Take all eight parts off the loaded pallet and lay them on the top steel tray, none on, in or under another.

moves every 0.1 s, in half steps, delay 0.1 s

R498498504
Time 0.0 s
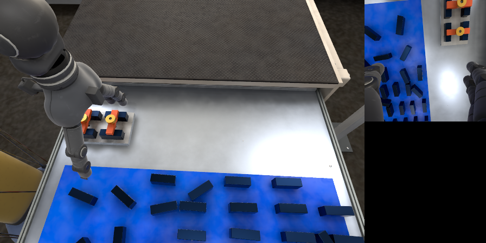C559 R456600305499600500522500598152t500408677i515590678m485590678e390493219

B504502500
B514508500
B524515500
B531520499
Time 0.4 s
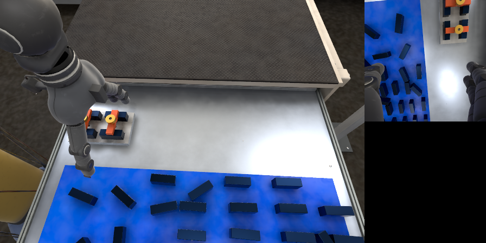C559 R458599306500600500522500598152t500408677i515590678m485590678e393493220

R505502504 B531520500
B525515500
B514508500
hold
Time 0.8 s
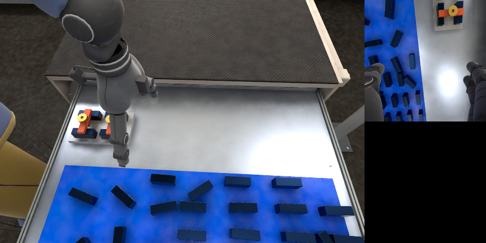C559 R475601312499600500522501598152t500408677i515590678m485590678e407493225

hold
hold
hold
hold
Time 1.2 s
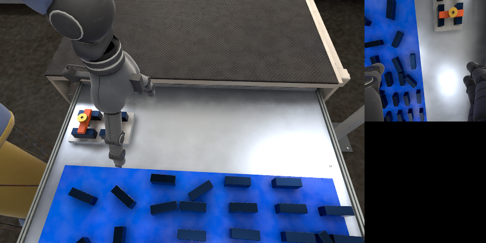C559 R473599311499600500522500598152t500408677i515590678m485590678e408493225

hold
hold
R491498505t500501500i500499500m500499500
R492504510501502497500t500510500i500490500m500490500
